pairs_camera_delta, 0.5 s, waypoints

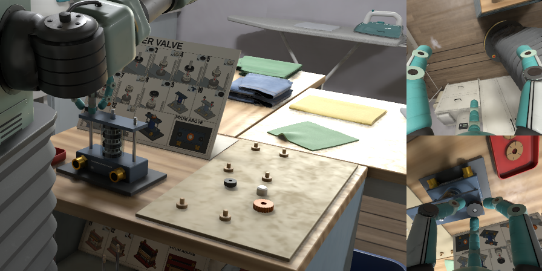R -258 -71 1409, -6 94 32, -21 -33 92, 36, tips 0 -26 146, 22 13 147, -22 13 147. L -628 -201 1233, -6 94 32, 99 11 -12, 142, tips 0 82 147, 71 -41 147, -71 -41 147. Base. Camera 1429, 7 -94 -33

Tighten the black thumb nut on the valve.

R: position x=+0 y=+0 z=+0 rotation rx=-0.1 ry=+0.1 rz=+0.0 grip=-24 thumb thumb_x=+0 thumb_y=+8 thumb_z=+0 index index_x=-3 index_y=-1 index_z=-1 middle middle_x=+8 middle_y=-5 middle_z=-1 | L: position x=+0 y=+0 z=+0 | base forward=+0 left=+0 turn_left=+0.0
